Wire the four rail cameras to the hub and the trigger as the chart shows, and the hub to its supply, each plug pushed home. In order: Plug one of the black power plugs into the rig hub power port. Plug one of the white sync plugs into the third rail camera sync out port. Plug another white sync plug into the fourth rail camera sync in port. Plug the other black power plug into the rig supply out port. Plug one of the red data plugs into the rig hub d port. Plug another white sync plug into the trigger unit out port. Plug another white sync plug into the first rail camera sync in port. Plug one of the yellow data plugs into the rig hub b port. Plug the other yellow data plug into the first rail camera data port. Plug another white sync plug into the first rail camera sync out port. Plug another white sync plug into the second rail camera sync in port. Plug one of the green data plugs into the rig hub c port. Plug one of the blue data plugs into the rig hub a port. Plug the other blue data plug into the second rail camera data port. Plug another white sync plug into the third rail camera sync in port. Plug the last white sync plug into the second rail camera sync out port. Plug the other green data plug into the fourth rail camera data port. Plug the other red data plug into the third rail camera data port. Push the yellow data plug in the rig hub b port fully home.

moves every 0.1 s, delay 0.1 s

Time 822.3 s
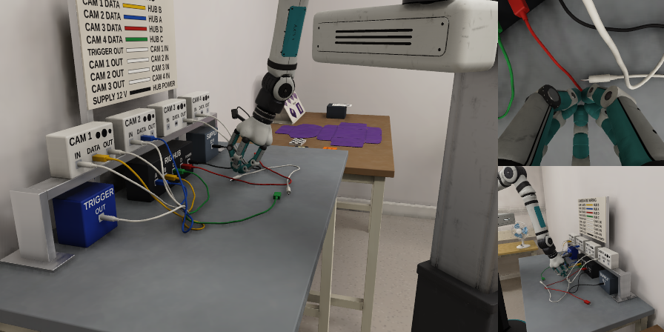C517 R490589540458590508589543483008t500488647i512496647m507510647r493510647l488496647e538437505

R480508520501515504500
R488512525501511502500
R499513524501508501500
R504511517501505501500
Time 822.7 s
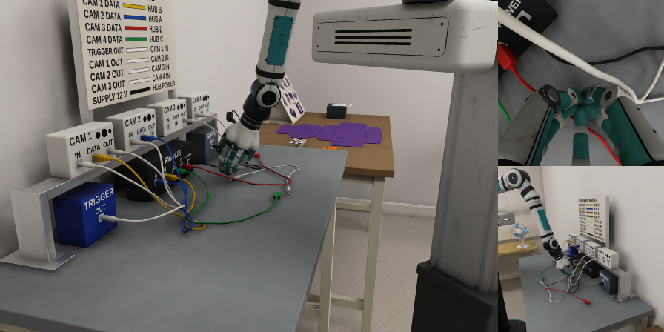C517 R483593548457589517582546466008t500488647i512496647m507510647r493510647l488496647e534443504

R504509507
R501507500500501500500
R501505499
R505505498
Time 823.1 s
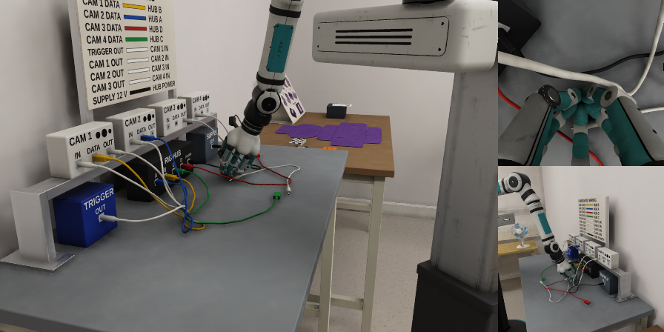C517 R484597552457588519580547463007t500488647i512496647m507510647r494507646l488495647e534448506

R512504497r499503501
R518503497r499505501
R521503498r500507502
R521502498r500508503
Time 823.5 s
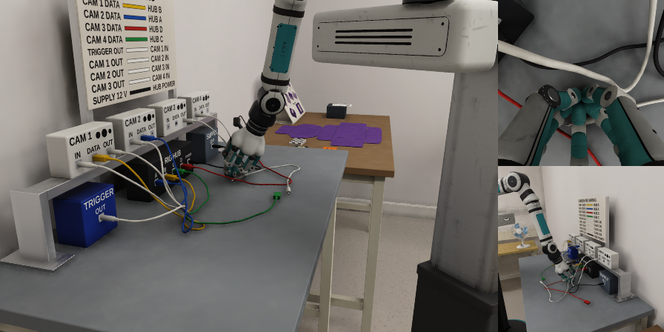C517 R488597551458589519580547463004t500488647i512496647m507509647r494504644l487494648e536448507

R520502498r499509504
R521502497r499511505
R521502495r499512505
R522502495r499513506
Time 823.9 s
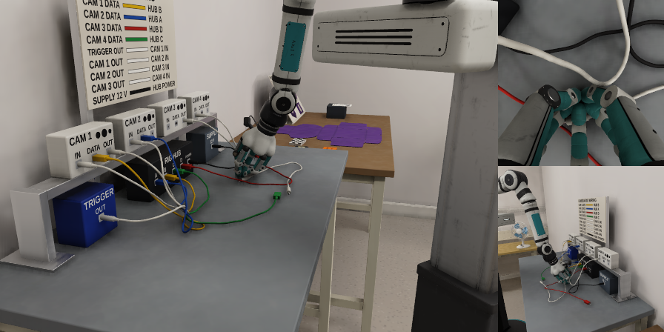C517 R496597550457588519580547463005t500488647i512496647m507509647r494504644l487494648e539446509

R523502496r499514506
R523502496r498515507
R523503495m499499499r497515506
R516498496501498500500r499506502
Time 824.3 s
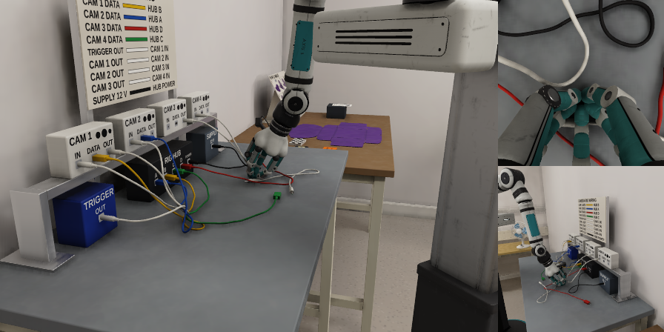C517 R504597549457588519580547463008t500488647i512496647m507509647r494510647l487496647e544445511

R505491497500496500500
R497487499500491499500t500497500i502499500m501502500r497508502l498499500
R499487499500483499500t500496500i503499500m502503500r497502499l497499500
R504488498500478499500t500496500r498498498
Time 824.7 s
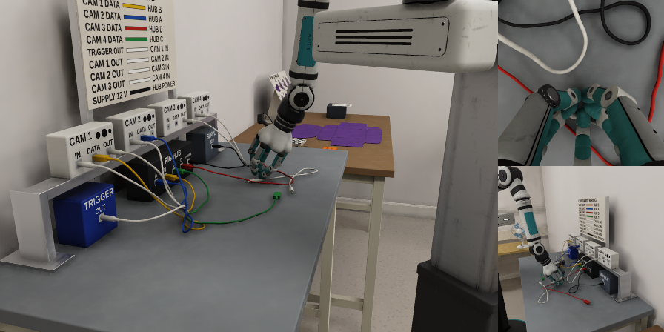C517 R506594548456589515584546471014t500487647i513496647m507511647r492516649l487496647e546442511

R507489498499477499500t500499500i501500500m501501500r500496498l499500500
R506490498499478499500t500497500i503499500m502503500r498499499l497499500
R505492498500480499500t500498500i502499500m501502500r499500500l498499500
R504494499500485499500t500495500i505498500m503504500r497503500l495498500
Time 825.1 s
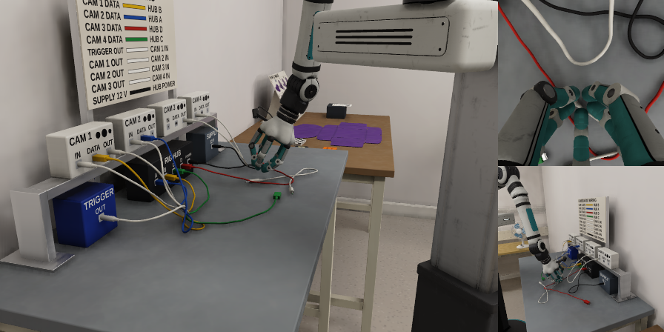C517 R508590547455589500589545500017t500483647i515495647m509513647r490514647l484495647e550439512

R503496499500490499500t500493500i507498500m505506500r496506500l493498500
R502497499500494499500
R502498498500496500500
hold
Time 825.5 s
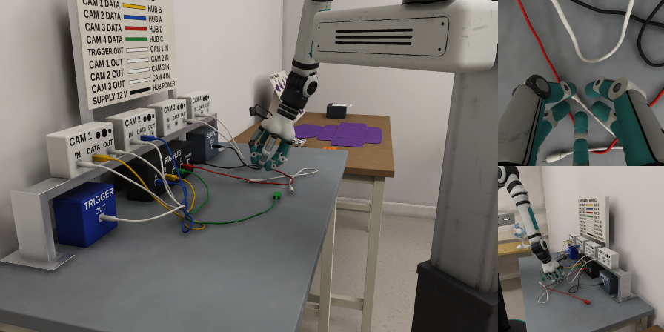C517 R509589547457590494589543512031t500476647i522493647m514519647r486519647l478493647e551439513

hold
R495501495501499492500
R489502490502498485500t500497500i504499500m502503500r498503500l497499500
R486502490503498484500i503499500m501502500r498502500
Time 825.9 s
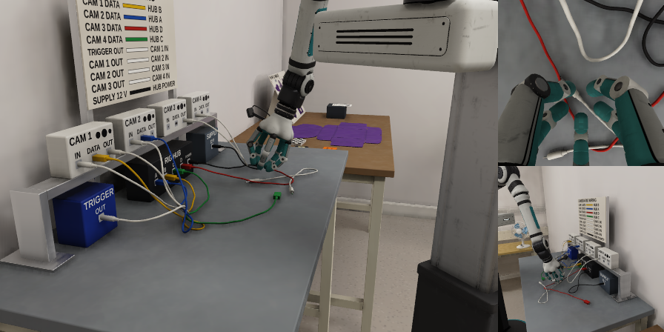C517 R507589546464593494592537515033t500476647i523493647m515520647r486520647l477493647e550438512

R488502492502499487500t500494500i506498500m503505500r497505500l494498500
R491501494502499490500t500494500i506498500m504505500r496505500l494498500
R493502494502499490500t500495500
R494503493502499491500
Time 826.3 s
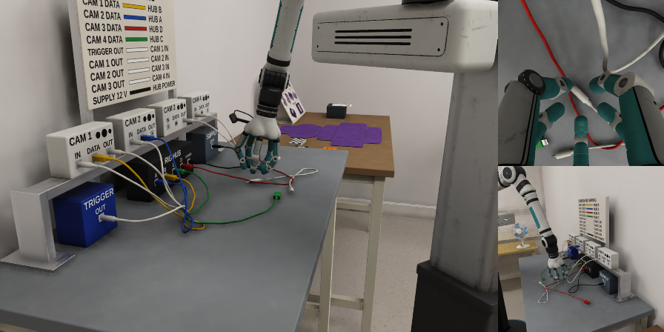C517 R503590543482598496597519518045t500469647i529491647m518525647r482525647l471491647e540438506

R495502494502499492500
R497501495501499493500
R498500497501499495500
R499500499501500497500
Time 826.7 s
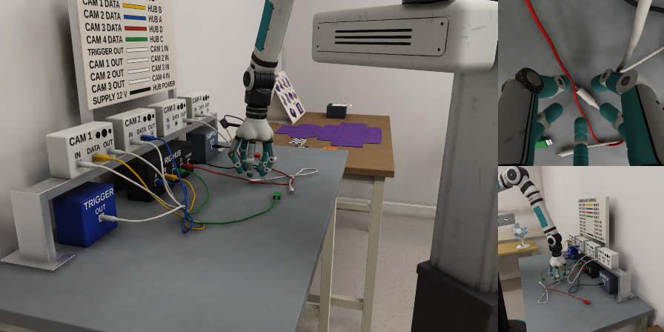C517 R501592540493600498598507519049t500468647i531490647m519526647r481526647l469490647e534439503

hold
R501499499
hold
hold
R502499499499498505500t500504500i497501500m498497500r502497500l503501500
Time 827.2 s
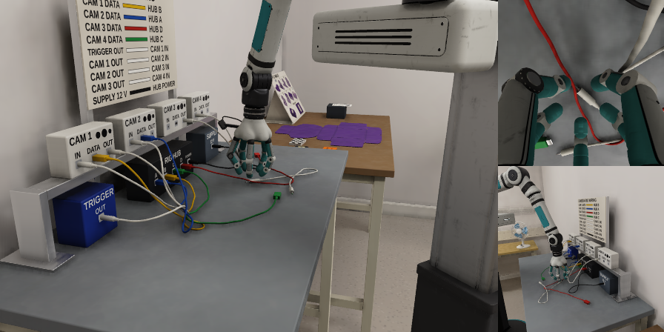C517 R500592540495600499598505519049t500468647i531490647m519526647r481526647l469490647e533439502

R502500499498497509500t500504499i495502498m497496498r503496498l506502498
R503500500497497511500t500501500i498500500m499499500r501499500l502501500
R504501500497497511500t500501500l501500500
R504501499497497513500t500503499i496501499m497497499r503497499l504501499
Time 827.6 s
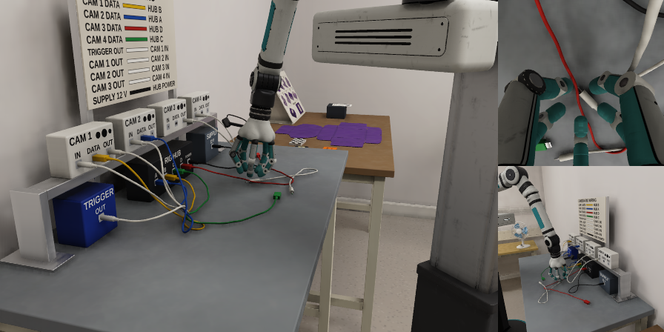C517 R500592540483598495596518523043t500470646i528491646m517524646r483524646l473491646e536439504

R504501499496496515500t500501500i499500500m499500500r500499500l501500500
R504502501495495516500t500501499i498501499m499499499r501498499l502501499
R504503501495495517500t500504499i495502498m497496498r503496498l505502498
R504505501496496516500t500499500i501500500m501501500r499501500l499500500
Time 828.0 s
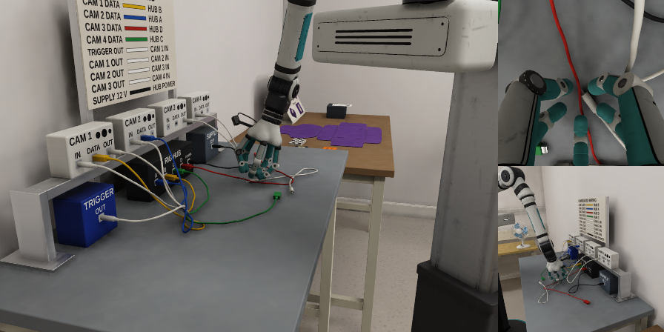C517 R501593540463592487588539527040t500472646i526492646m516523646r484522646l475492646e543442510

R504508500497496514500t500501499i497501499m499498499r502498499l503501499
R504509500498497509500t500498502i503499502m502502502r498503502l498499502
R504508500t500502501i499500501m499499501r501499501l501500501
R504506501t500503501i498501501m499498501l502501501
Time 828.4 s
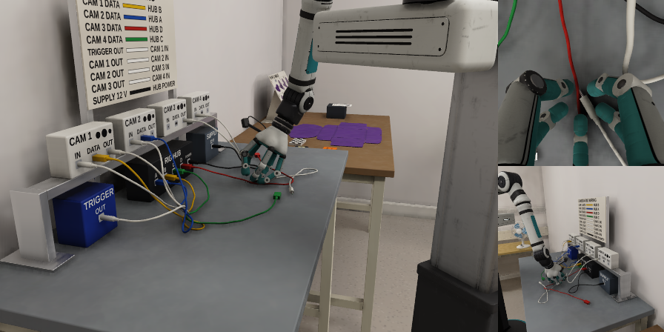C517 R502596540449584482579554529037t500473646i525492646m516521645r484519645l476492646e549449515

R503507501t500506500i495502500m498498501r502500502l505502500
R503507501t500508500i493502500m496498502r505499502
R503506500499500500500t500505500i495501500m495497502r507499503l505501500
R502506499t500505500i495501500m494497502r508499502l505501500
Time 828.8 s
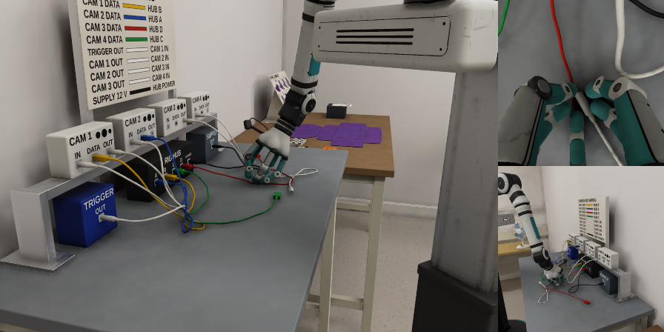C517 R503598541449584482579554529022t500480647i520494647m513512644r485511644l480494647e551451515

R501506498t500505500i495502500m497501502r505503502l505501500
R500506498t500505500i495502500m497502502r505503502l505502500
Rt500502499i498501499m497503501r504504501l503502499
R500504498t500504498i493503496m494499499r508500499l508504496
